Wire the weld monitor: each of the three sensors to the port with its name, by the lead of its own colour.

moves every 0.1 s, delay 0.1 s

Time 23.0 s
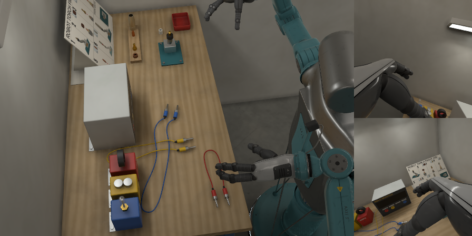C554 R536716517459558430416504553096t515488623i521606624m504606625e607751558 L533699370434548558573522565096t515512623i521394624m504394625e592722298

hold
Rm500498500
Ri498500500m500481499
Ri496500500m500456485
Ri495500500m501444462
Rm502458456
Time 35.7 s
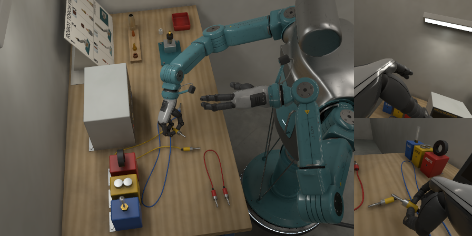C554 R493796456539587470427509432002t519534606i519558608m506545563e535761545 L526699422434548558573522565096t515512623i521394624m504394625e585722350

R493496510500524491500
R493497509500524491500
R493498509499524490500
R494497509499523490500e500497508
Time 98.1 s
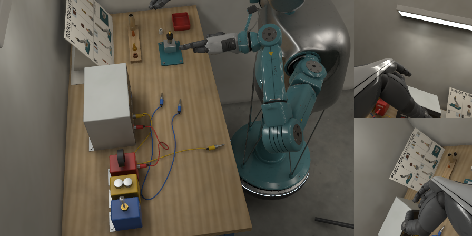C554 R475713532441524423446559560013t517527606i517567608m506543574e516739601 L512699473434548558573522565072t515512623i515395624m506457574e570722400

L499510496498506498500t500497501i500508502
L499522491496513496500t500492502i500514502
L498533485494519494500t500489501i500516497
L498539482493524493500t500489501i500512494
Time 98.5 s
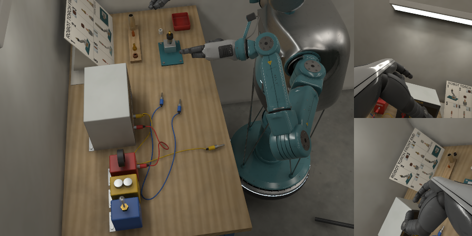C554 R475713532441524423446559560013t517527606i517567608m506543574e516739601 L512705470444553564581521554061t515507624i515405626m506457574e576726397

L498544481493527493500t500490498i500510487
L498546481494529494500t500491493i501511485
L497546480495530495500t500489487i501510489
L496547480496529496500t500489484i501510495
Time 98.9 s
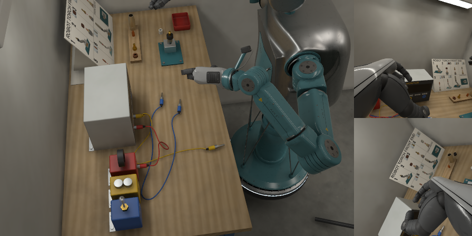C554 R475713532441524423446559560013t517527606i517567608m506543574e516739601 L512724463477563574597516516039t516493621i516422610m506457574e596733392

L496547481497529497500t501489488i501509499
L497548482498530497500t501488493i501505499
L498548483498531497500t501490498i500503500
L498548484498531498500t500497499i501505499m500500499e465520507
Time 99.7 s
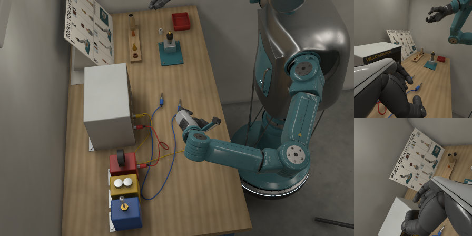C554 R475713532441524423446559560013t517527606i517567608m506543574e516739601 L512764448545567559575507435018t517478607i517433607m506457574e579747396

L499548486495530500500t501497500i500499500m501500500
L499548486494530501500t500495499i500502499m500500499
L501546488495527501500t500501502i499495502m500500501
L503543491495522501500t500501501
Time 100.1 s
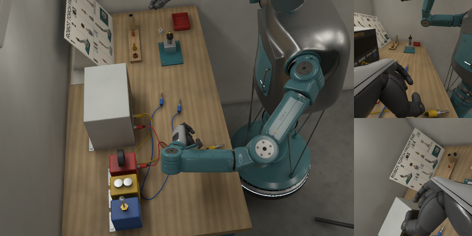C554 R475713532441524423447559560013t517527606i517567608m506543574e516739601 L512785441565569532541503409011t517472605i518435606m506457573e561754408

L505534496496513501500
L506524499
L504513500
hold
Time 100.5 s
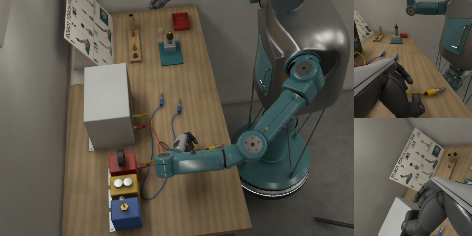C554 R475713532441524423446559560013t517527606i517567608m506543574e516739601 L515798439568570519526500404014t517474607i517432608m506457574e554758415

hold
hold
L506502502499500504500t500498499i500502499e513498488
L513504505497500509500t501496499i501504499m500500498
L520505507496500513500t500499500i500501500m500499500
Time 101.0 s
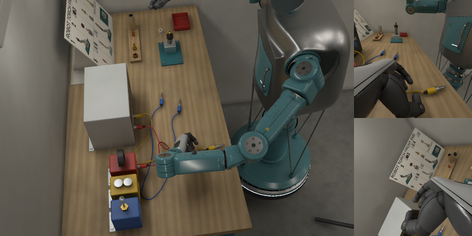C554 R475713532441524423446559560013t517527606i517567608m506543574e516740601 L515799439567572518526500404014t517474606i517432608m506457574e556758413

L522505509496500516500m500500501
L521505508497500515500
L517505507497499511500
L511507505498499507500
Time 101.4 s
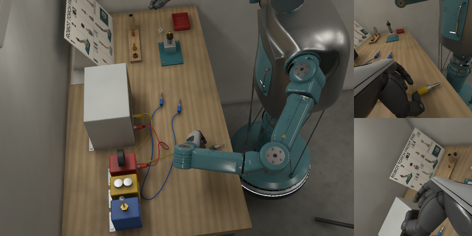C554 R475713532441524423446559560013t517527606i517567608m506543574e516740601 L524801442551585513526499403012t517472606i517434608m506457574e572757402

L506509503499500505500
L503510501
L501509500
L500506500
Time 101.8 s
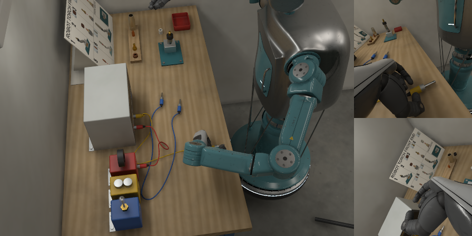C554 R475713532441524423446559560013t517527606i517567608m506543574e516740601 L527805443544589511526499403012t517473606i517433608m506457574e578757399

hold
hold
hold
L500501499t501495500i501505500
L500502499
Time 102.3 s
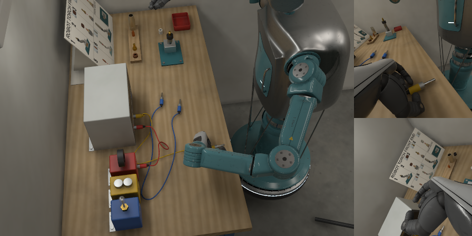C554 R475713532441524423446559560013t517527606i517567608m506543574e516740601 L527807443544589511526499404012t517472606i517434608m506457574e577757400

hold
Lt500498500i500505500
Li500505500
Lt500499500
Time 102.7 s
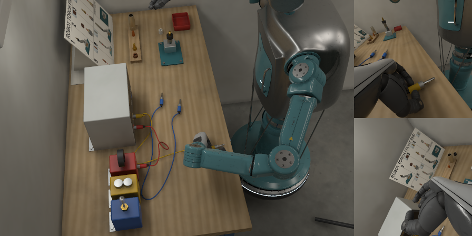C554 R475713532441524423446559560013t517527606i517567608m506543574e516740601 L527807443544589511526499404004t518468607i518440608m506457574e577758400

Lt500499498i500503498
Lt501491495i502509495m500500497
L500498500t502484491i503514491
L500495500t502483490i503515490m500500497
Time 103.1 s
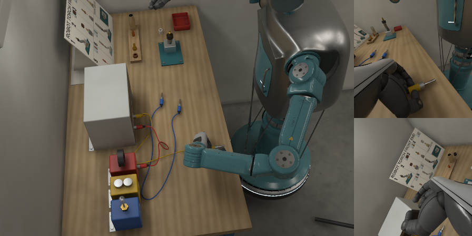C554 R475713532441524423446559560013t517527606i517567608m506543574e516740601 L527807443544589511526499404002t518467606i519442607m506457573e577758400

L500491500t502481490i503518489m500500497
L500488500i503518489m500500497
L500487500t501485492i502515491m500500497
L500488500t501489494i501511493m500500497
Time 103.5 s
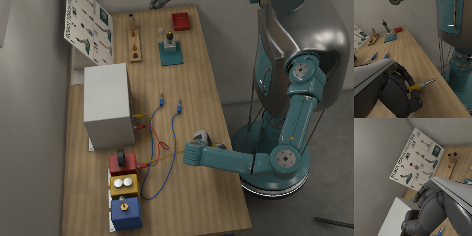C554 R475713532441524423446559560013t517527606i517567608m506543574e516740601 L527803443544589511526499403001t518466606i519442608m506457569e578757399

L500491500t501492496i501509495m500500497
L500494500m500500497
Lm500500497
hold
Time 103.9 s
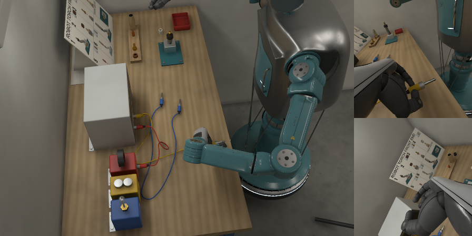C554 R475713532441524423446559560013t517527606i517567608m506543574e516740601 L527800443544589511526499404002t518466606i518442608m507457566e578755399

hold
Lt501491496m500499499
Lt501491495i502510494
Lm500499499
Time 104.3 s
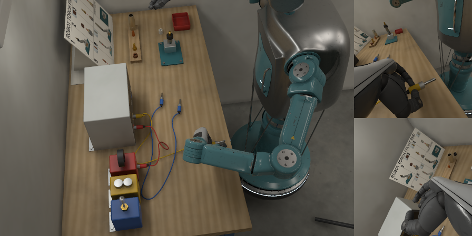C554 R475713532441524423446559560013t517527606i517567608m506543574e516740601 L527800443544589511526499404002t518466606i518442608m507456564e578755399

Lt501490495m500499499
hold
Lt501489495i502511494
hold
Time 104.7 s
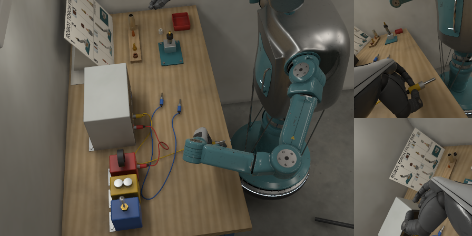C554 R475713532441524423446559560013t517527606i517567608m506543574e516740601 L527800443544589511526499404002t518466606i518442608m507455563e578755399

L499498500t501489494
L495490496500497499500t501488494i502512493
L491482492501494497500
L489482489501487494500
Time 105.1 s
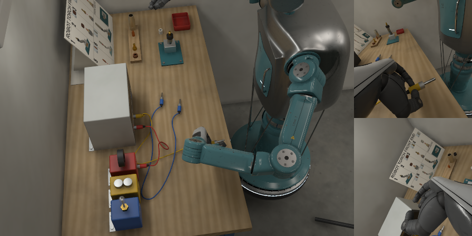C554 R475713532441524423446559560013t517527606i517567608m506543574e516740601 L525797442544589513529499404002t518466606i518443608m507455563e577755399

L489486488501481491500t502487493i503513492
L489490487500478490500
L489493487501477490500t502486493
L489494487501476490500e507492496
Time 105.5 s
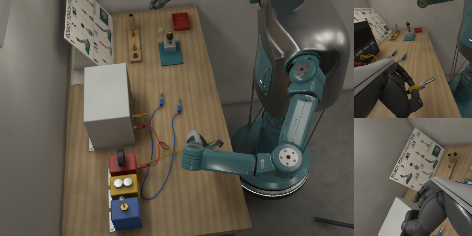C554 R475713532441524423446559560013t517527606i517567608m506543574e516740601 L521791438550583527553495415002t518466606i518443608m507455563e577753398

L490494487501476490500
L490494486501476492500
L490496487502476493500
L490496487502475493500
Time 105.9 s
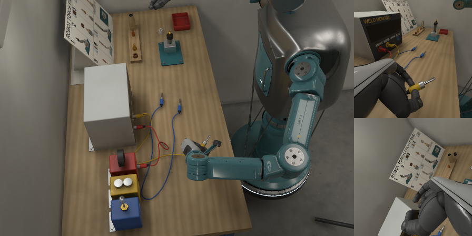C554 R475713532441524423446559560013t517527606i517567608m506543574e517739601 L516788433548575546578488439002t518466606i518443608m507455563e581750397

L491496487501475493500
L491496487501475494500
L491496487501475494500
L491497487501475494500
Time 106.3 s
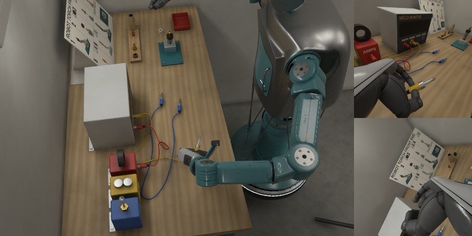C554 R475713532441524423446559560013t517527606i517567608m506543574e517739601 L512787428535570563593480470002t518466606i518442608m507455563e587747394

L491498487501475495500
L491499487501475495500
L491499488500475495500
L491499488500475495500
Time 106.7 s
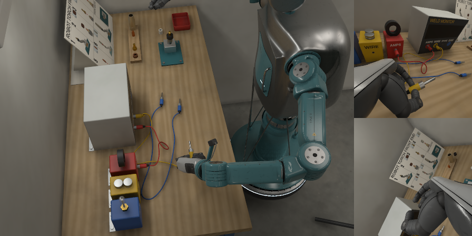C554 R475713532441524423446559560013t517527606i517567608m506543574e517739601 L507786423516567573596472505002t518466606i518442608m507455563e594744392

L491499488500475495500t501485492i503514491
L491500488500475494500i503515490
L491500488500475494500t501484491i503516489
L490501488499474493500t502482490i504518488
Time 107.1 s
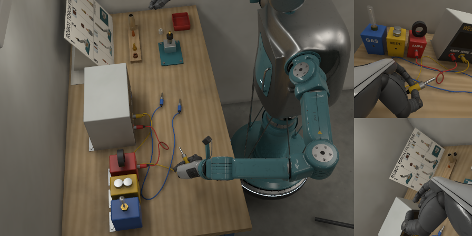C554 R475713532441524423446559560013t517527606i517567608m506543574e517739601 L502785418494566575585464539002t518466606i519442608m507455563e599740392

L490502488499474493500t502482489
L489503489500475493500
L489503489501475493500
L489503489501475492500
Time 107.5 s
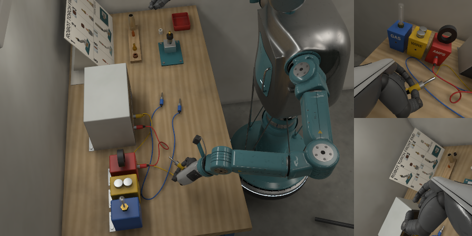C554 R475713532441524423446559560013t517527606i517567608m506543574e517739601 L497787413475568568561457566002t518466606i518443608m507455563e599740392

L489504488502475492500
L489506488502475492500
L489507488503476491500e481504503
L488508488504476491500e476506505
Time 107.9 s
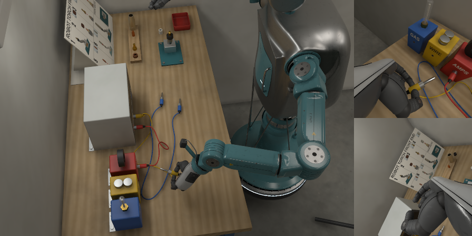C554 R475713532441524423446559560013t517527606i517567608m506543574e517739601 L492789407460571558529449581002t518466606i518443608m507455563e593743392

L486508488504476492500e473509507
L481512489504479492500e469512510
L476514490503483494500e466511512
L476513493501490496500
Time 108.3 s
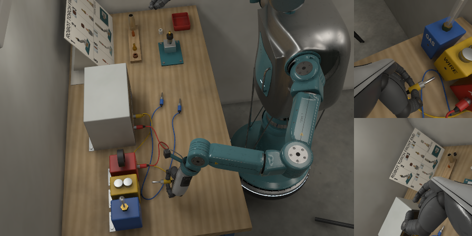C554 R475713532441524423446559560013t517527606i517567608m506543574e517739601 L485793402451573548496443582002t518466606i518443608m507455563e582746395

L480510496500496499500
L489506498
Lt502484491i504517489
L500500500t501488494i503513492m500500499
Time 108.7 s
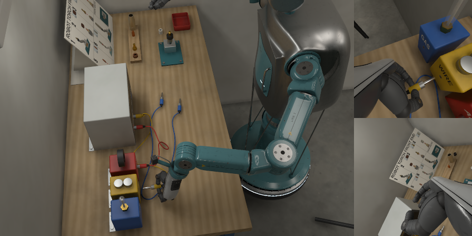C554 R475713532441524423446559560013t517527606i517567608m506543574e516739601 L478797400450573546489442581002t518466606i518443608m507455563e573749399

Lt501492496i502509494
hold
L498500500500501499500
L496500500500502498500t500493497m500500501
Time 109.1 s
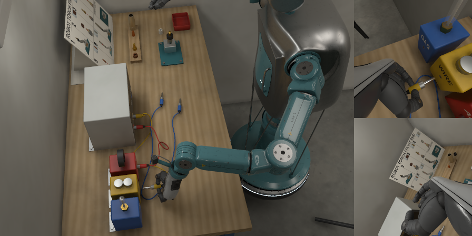C554 R475713532441524423446559560013t517527606i517567608m506543574e516739601 L478797400450573546490442581002t518466606i518442608m507455562e573749399

L494499500500503497500
L493499500500504497500
L492500500500503498500t501492496
L492500499t501491496i502510494
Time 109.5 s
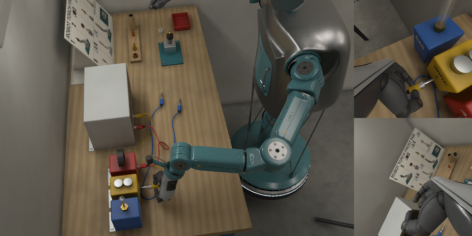C554 R475713532441524423446559560013t517527606i517567608m506543574e516739601 L475796400455575548491443581002t518466606i518442608m507455563e569749401

L493500499
L492500499
L492500499t500490495i502511493
L493500499t501490495
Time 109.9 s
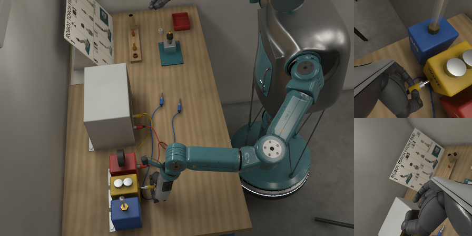C554 R475713532441524423446559560013t517527606i517567608m506543574e516739601 L472797400456575548491443581002t518466606i518442608m507455563e565749404

L495499499t501488494i503513492
L496499500t502486493i503515491
Lt503484492i504516489
L498500501t502482490i504518487
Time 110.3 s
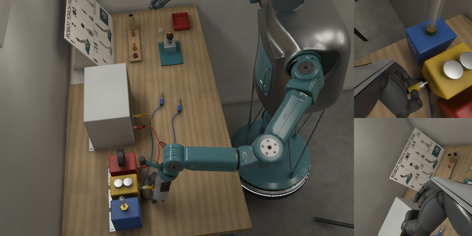C554 R475713532441524423446559560013t517527606i517567608m506543574e516739601 L471797399455575548491443581002t518466606i519442608m507455563e563749405

hold
hold
hold
hold
